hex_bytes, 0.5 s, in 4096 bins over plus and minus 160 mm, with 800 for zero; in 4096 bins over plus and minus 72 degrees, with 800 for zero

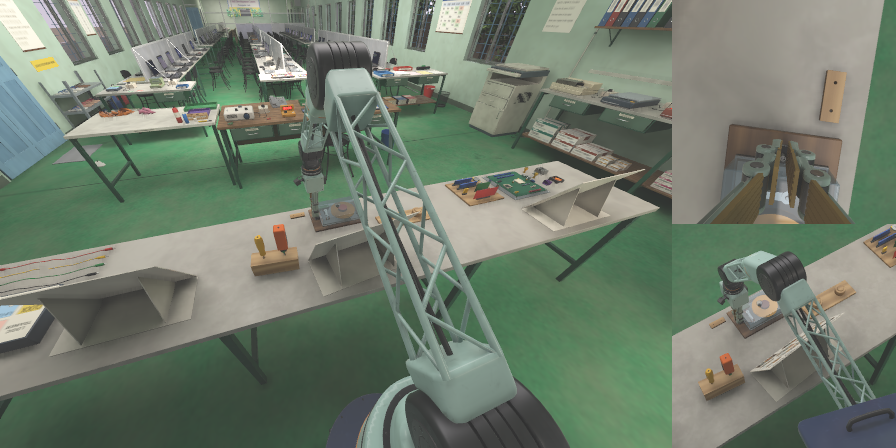R -109 749 903, 0 100 0, -29 0 96, 8. Camera 810, 0 68 73, 100 0 0

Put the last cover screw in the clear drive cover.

7FD80C88D800800800FFF
